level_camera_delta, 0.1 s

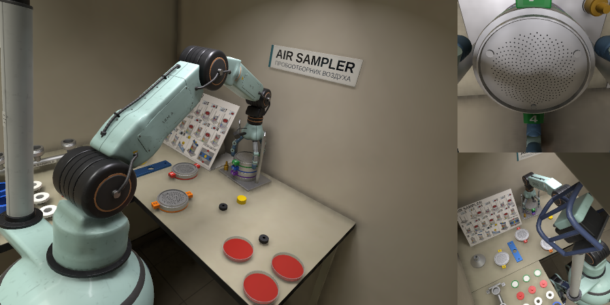R 137 494 998, 1 100 0, -18 0 98, 124, tips 0 -71 147, 60 35 147, -60 35 146. Base. Camera 586, 4 43 90, 99 -10 0

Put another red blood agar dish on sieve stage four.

R500490500500500500501t500500500i500500500m500500500 B500500500
